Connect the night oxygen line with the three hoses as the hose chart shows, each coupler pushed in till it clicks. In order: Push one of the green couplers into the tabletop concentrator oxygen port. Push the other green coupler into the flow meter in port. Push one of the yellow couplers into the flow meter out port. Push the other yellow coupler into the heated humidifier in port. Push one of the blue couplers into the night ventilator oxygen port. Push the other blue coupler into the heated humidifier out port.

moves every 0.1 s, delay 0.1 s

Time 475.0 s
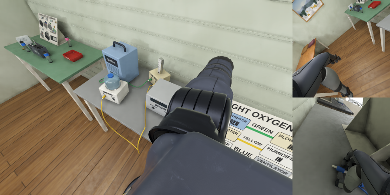C550 R626678364525596511547498412011t517528606i518566608m506543574r490540566l479539559e571569345 L389566235500600500584500446096t515512623i521394624m504394625r487393622l472396602e387563159 E442550

R500502500
R499502500
R499502500
R500503500
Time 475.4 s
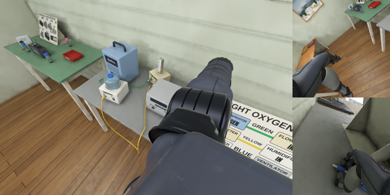C550 R626679364525596511547498412011t517529606i518566608m506543574r490540566l479539559e571569345 L389566235500600500584500446096t515512623i521394624m504394625r487393622l472396602e387563159 E442550

R500503500
R500500500t500499501
hold
hold
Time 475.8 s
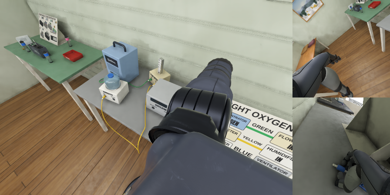C550 R626679364525596511547498412011t518529606i518566608m506543574r490540566l479539559e571570345 L389566235500600500584500446096t515512623i521394624m504394625r487393622l472396602e387563160 E442550

Rt500499501
R500500499
hold
Rt500504501i500495500
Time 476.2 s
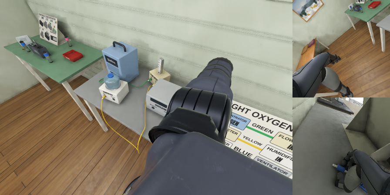C550 R626679364525596512547498412012t518528606i518566608m506543574r490540566l479539559e571570345 L389566235500600500584500446096t515512623i521394624m504394625r487393622l472396602e387563159 E442550

Rt500505500
Ri500495500
Ri501495500
Ri501495500
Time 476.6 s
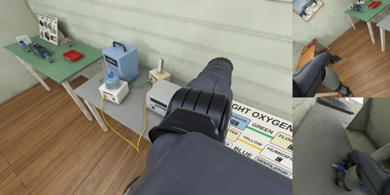C550 R626679364525596511547498412005t518532606i518561608m506543574r490540566l479539559e571569345 L389566235500600500584500446096t515512623i521394624m504394625r487393622l472396602e387563159 E442550

Ri500499500
Rt500501499i500498498m500500499
R500501500t501505497i501495496m500500497r500500497l500500498
Rt501508496i502491495l501500497
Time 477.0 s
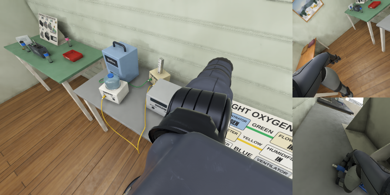C550 R626679364525596511547498412004t518532606i518559607m506543574r490540566l479539559e571570345 L389566235500600500584500446096t515512623i521394624m504394625r487393622l472396602e387563159 E442550

R500501500m500500497r500500497
Rt500509497i501491497m500500497r500500497l501501498
R500501500m500500497r500500497l500500498
Ri501491496m500500497r500500497l500500498
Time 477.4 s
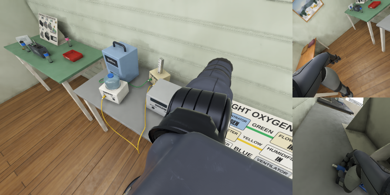C550 R626679364525596511547498412002t518534605i518558607m506543569r490540562l479540556e571570345 L389566235500600500584500446096t515512623i521394624m504394625r487393622l472396602e387563159 E442550

Rt501509496m500500497r500500497l500500498
hold
Rm500500497r500501497l500501498
hold
R500501500
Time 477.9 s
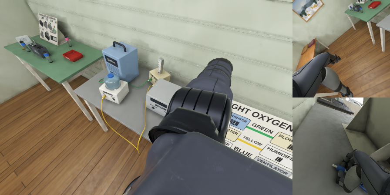C550 R626679364525596511547498412002t518534606i518558607m506543566r490540558l479540553e571570345 L389566235500600500584500446096t515512623i521394624m504394625r487393622l472396602e387563159 E442550

Rm500501498r500501499l500501499
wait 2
R500492500t501510495i502489494m500501500r499502499
R500484500t501512494i503488493
R497478501501500500500i503487493
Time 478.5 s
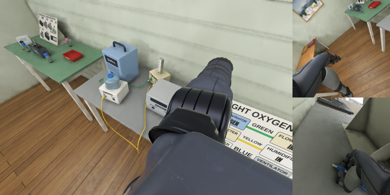C550 R626678364525596511547498412002t518534606i518558607m506545563r490542556l478542551e571568346 L389566235500600500584500446096t515512623i521394624m504394625r487393622l472396602e387563159 E442550

R490476501502499501500t501508496i500491495l500500499
R481477503503498502500t502506497i497493496
R473480503504498503500t502505498i500494497
R470484503504497503500t501504498
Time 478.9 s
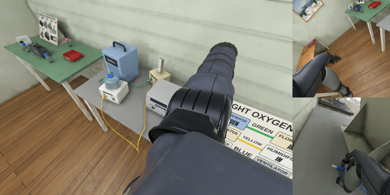C550 R622668365524596515548501412003t518534606i519558608m506545563r489543556l478542551e569555349 L389566235500600500584500446096t515512623i521394624m504394625r487393622l472396602e387563159 E442550

R471486503503496504500t501506497i501493496
R471488501503495505500t501505498i501494497
R470489499504494504500t501506497i501493496
R470491497504493504500t500505498i500494497
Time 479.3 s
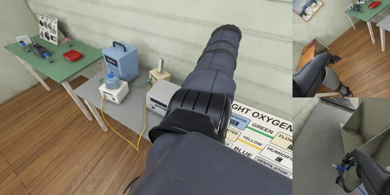C550 R610663366518596521552508415003t518534606i519558608m506545563r489543556l478542550e566542351 L389566235500600500584500446096t515512623i521394624m504394625r487393622l472396602e387563159 E442550

R471493496503493505500t501506497i501493497
R472495493503493504500t500505497i501494497
R474495491503493503500
R474495487502493503500
